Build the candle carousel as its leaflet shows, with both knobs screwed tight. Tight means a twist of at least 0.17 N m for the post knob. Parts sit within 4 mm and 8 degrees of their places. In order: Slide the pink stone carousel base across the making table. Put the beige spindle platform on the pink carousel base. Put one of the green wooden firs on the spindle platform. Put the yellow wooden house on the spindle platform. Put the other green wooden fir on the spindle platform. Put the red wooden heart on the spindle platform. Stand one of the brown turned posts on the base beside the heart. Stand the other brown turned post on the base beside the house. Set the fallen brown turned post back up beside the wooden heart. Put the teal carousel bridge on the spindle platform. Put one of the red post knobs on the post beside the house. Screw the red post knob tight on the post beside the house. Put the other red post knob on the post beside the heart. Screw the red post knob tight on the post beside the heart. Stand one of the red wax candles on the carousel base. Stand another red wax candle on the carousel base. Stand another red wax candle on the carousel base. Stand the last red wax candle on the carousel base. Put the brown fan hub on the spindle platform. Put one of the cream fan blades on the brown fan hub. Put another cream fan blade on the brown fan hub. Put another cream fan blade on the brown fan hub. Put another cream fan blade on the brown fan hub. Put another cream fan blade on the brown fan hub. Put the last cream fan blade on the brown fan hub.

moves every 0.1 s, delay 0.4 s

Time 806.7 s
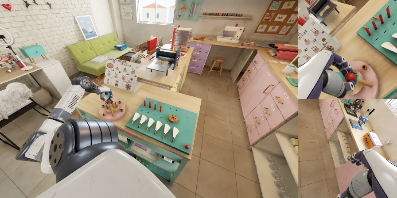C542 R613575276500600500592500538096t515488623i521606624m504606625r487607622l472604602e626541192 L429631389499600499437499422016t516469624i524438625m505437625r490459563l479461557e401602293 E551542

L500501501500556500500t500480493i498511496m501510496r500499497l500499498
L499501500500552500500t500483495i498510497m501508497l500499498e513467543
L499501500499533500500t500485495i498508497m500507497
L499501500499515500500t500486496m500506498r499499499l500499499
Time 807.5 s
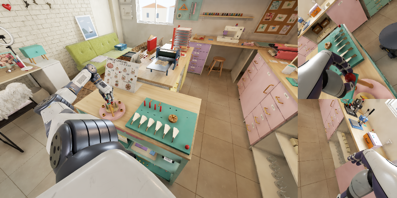C542 R613575276500600500592500538096t515488623i521606624m504606625r487607622l472604602e625541191 L428631389500600499411500545017t515470624i524438625m506437625r490459557l479460552e406583323 E551542

L500501501500499500500t500490497i499505498m500505498
L500500500500497500500t501500500i501500500m499500500r500501500
L500500500500485500500t501502500i500498500m500498500
L500501499500466501500t501504500i500496500m500496500e488518472
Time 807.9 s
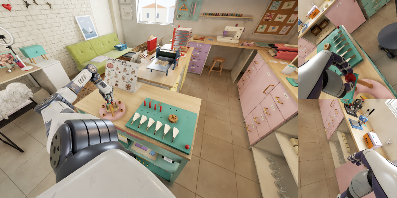C542 R613575276500600500592500538096t515488623i521606624m504606625r487607622l472604602e626541192 L429631389500600500411500546017t515470624i524438625m506437625r490457556l478458551e406582324 E551542

L499501499500451501500t500504500i500495500m500496500
L499500499500445500500m500497500
L500499500500444499500t500501500i500497500m500498500r500501504l500501501
L500500500501444500500r500501503l501502505e491521454
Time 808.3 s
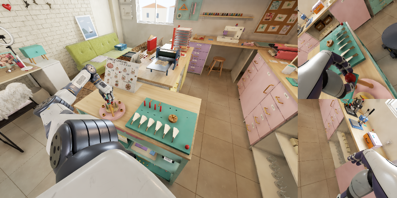C542 R613575276500600500592500538096t515488623i521606624m504606625r487607622l472604602e625541191 L429631389500600500406500533021t515472624i524436625m506435625r490458556l478458551e405584322 E551542

L500500500501445500500i499499500r500501507l500501504
L501500500501445500500l501501506
L501499500501444500500r500500503
L501500500500445500500r500500502l501501504
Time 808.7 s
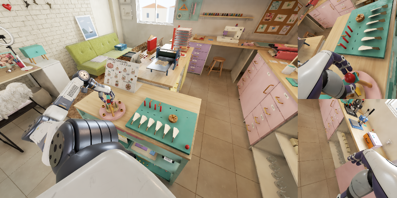C542 R613575276500600500592500538096t515488623i521606624m504606625r487607622l472604602e626541192 L429631389500600498409499459029t515475624i524432625m506432625r490459558l478459551e401594306 E551542

L501500500500444500500r500500502l500500502e511518495
L501500501500444500500r500500502l500500501
L501500501500444501500
L501500501500444501500
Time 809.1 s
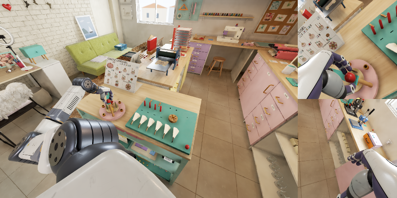C542 R613575276500600500592500538096t515488623i521606624m504606625r487607622l472604602e626541192 L429631389500600499463499407029t515475624i524431625m506431625r490460564l479461558e399600291 E551542

L501500501500456501500
L500500500500476501500
hold
hold
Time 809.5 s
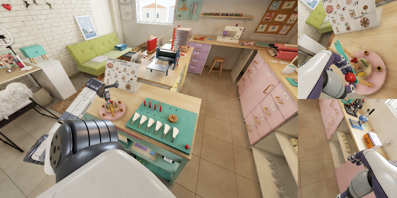C542 R613575276500600500592500538096t515488623i521606624m504606625r487607622l472604602e626541192 L429631389501600500538499408029t515475624i523431625m506431625r490460566l479461560e404607292 E551542

L500500500
Lt500495500i500505500m500505500
L500500501499501500500t500491500i500510500
L500500500499502500500t500496500i500505500m500505500
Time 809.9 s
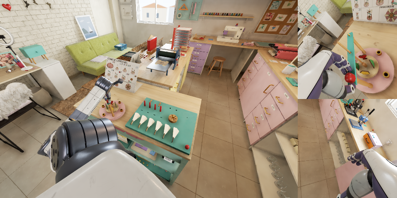C542 R613575276500600500592500538096t515488623i521606624m504606625r487607622l472604602e625541191 L429631389500600501564500424029t515475624i523431625m506431625r490460566l479461560e409610299 E551542

L499500500499504500500t500502500i500501500m500506500
L500500500500505500500t501487496i499506498m500507497r500500499l500500499
L500500500500507500500t503471489i498514495m499512494r500500497l500500497
L500500500500510500500t503469488i498514495m499512494l501500497
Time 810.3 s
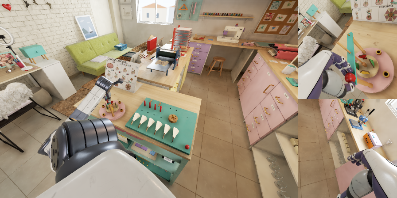C542 R613575276500600500592500538096t515488623i521606624m504606625r487607622l472604602e625541191 L429631389500600500564500423020t515471625i524437626m506435626r490460566l479461560e409610299 E551542

L500500500500517500500t502474490i498513495m500511494r500500497e491494488
L500499500500525499500t502474490i498514495m500512494r500500497l501499498
L500499500500529499500l500500498
L499499500501530499500t502472489m499513494r500500497l500500498
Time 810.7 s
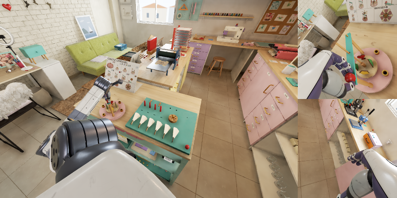C542 R613575276500600500592500538096t515488623i521606624m504606625r487607622l472604602e626541191 L429631389500600499557499418017t516469624i524438625m506438625r490460564l479461558e409610298 E551542

L499500500501530500500t502474490m500512495l500500498
L499500500500530500500t502472489i497514495r500499497l500499498
L500500500500530500500t501474490l500499498
L500500500500530499500l500499498
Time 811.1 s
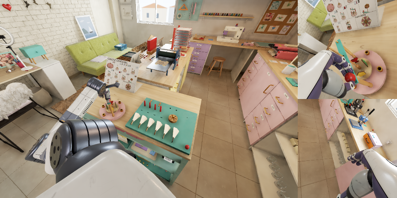C542 R613575276500600500592500538096t515488623i521606624m504606625r487607622l472604602e626541191 L429631389500600499527499404016t516469624i524438625m506438625r490460560l479460555e405607293 E551542

L500500500501531499500r499499499
L499500500501530500500l500499499
L500500500500531500500t500472489i498515495r500499499
L501500500500530500500t500469487i497517494m499513494r500499499
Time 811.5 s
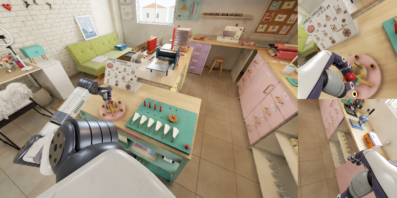C542 R613575276500600500592500538096t515488623i521606624m504606625r487607622l472604602e626541192 L429631389500600499485499401016t516469624i524438625m506438625r490459557l479460552e401603290 E551542

L501500500500531499500t500465484i497519493m499515493r500498499
L500500500500529499500t499464483i497520492
L500500500500523500500
L501499500500515500500t496467484
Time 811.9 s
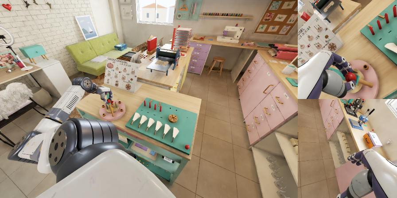C542 R613575276500600500592500538096t515488623i521606624m504606625r487607622l472604602e626541192 L428631389500600499446499416016t518469624i524437625m506438625r490458556l478458551e399599291 E551542

L501499500500512500500t494469485
L501499500500511500500t493470486i496519492m501513493
L501499500500510500500t492471487i496518493m501513494
L500500500500500500500t492472487
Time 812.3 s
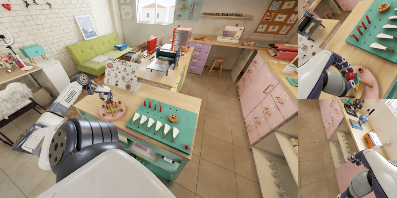C542 R613575276500600500592500538096t515488623i521606624m504606625r487607622l472604602e626541191 L429631389500600499421499439014t521467623i525437625m505439625r490457556l478458551e399596297 E551542

Lt491472487m500512494
hold
Lt491472487
hold
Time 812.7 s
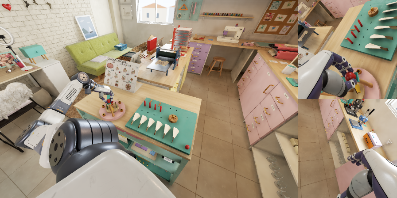C542 R613575276500600500592500538096t515488623i521606624m504606625r487607622l472604602e626541191 L429631389500600499413499450014t521467624i525437625m505439625r490457556l478458551e399595300 E551542

hold
hold
L501500500500497500500t495486495i498509497m501507497
L500500500501493500500t501500500i500501500m500501500
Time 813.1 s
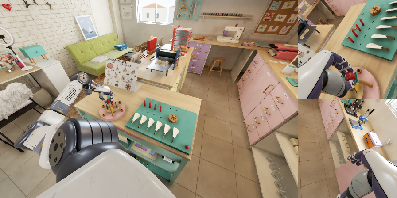C542 R613575276500600500592500538096t515488623i521606624m504606625r487607622l472604602e626541192 L428631389500600499416499446014t519467623i525438625m505438625r490457556l478458551e399596300 E551542

L500500500t500502500i500498500m500498500
Lt500503500i500496500m500496500
L500500500500500499500t498510500i500490500m500489500r500501502l500501501
Lt496515500i499487499m501485499r500504504l501503503
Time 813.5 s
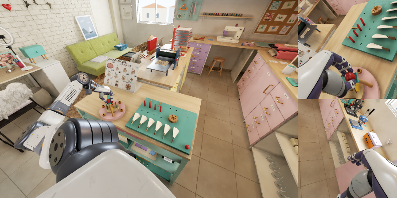C542 R613575276500600500592500538096t515488623i521606624m504606625r487607622l472604602e626541191 L428631389500600499417499444015t519468624i525437625m505438625r490457556l478458551e399596299 E551542

Lt496510501i499491500m501491500r500501505l501502505
Lr500501503l500501503
Lt498493500i500505500m501504500r500500507l500500506
L500500501t499492500
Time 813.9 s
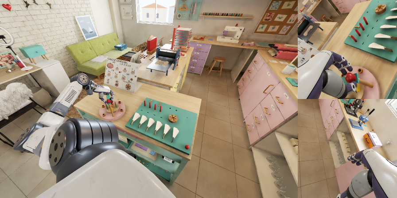C542 R613575276500600500592500538096t515488623i521606624m504606625r487607622l472604602e626541191 L428631389500600500419500441031t519475624i525430626m505429625r490458557l478459552e399597298 E551542

Li500506500m500505500r500500504
Lt500496500i500505500m500504500
Lt500496500i500505500m500504500
L500499500499501501500t500496500i500505500m500504500
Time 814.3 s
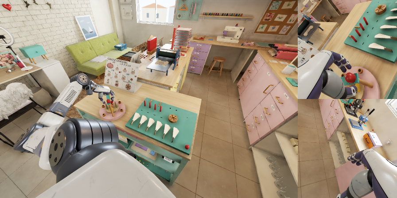C542 R613575276500600500592500538096t515488623i521606624m504606625r487607622l472604602e626541192 L428631389500600500419500441039t515479624i524426625m506425625r490460564l478461558e399597298 E551542

L500499500499503501500t500496500i500505500m500504500
L500500500500506500500t500495500i500505500m500504500
L500500500500508500500t500498500i500506500m500504500
L501500500500510500500t500501500i499500500m500504501
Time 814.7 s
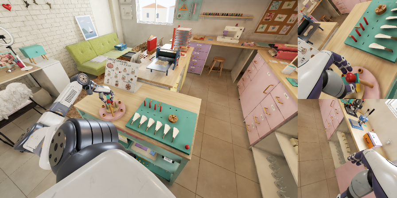C542 R613575276500600500592500538096t515488623i521606624m504606625r487607622l472604602e626541191 L428631389500600500419500441027t515473625i524433625m506430625r490459566l479461560e399597298 E551542

L501500500500512500500m500504500
L500501500500514500500m500505500
L500500500500515500500t501485496i499509498m500505498r500500499l500500499
L500500500500515500500t502470489i498516495m500510495r500500497l501500497
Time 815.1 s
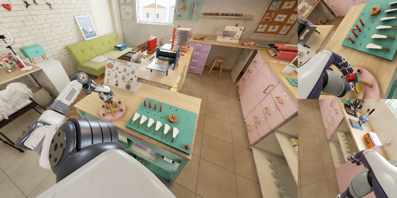C542 R613575276500600500592500538096t515488623i521606624m504606625r487607622l472604602e626541192 L428631389500600499414499448020t515471625i525437626m506435625r490459566l479461560e399596300 E551542

L500500500500514500500t504459481i497521492m499516491
L500500500500515500500t503467486i497518493m499513493r500500497l501499497
L500500500500515500500t501469487r500500497l501500497
L500500500500515500500t501466484i497520492m500514493r500500497l500500498
